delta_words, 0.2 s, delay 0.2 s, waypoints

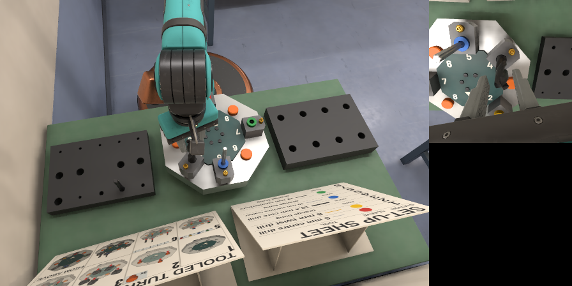R -40 575 307, 0 100 0, -89 0 -46, 35. Camera 777, 2 88 47, 100 -3 0

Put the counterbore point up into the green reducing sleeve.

R left 1 up 17 near 1 tipaway 0
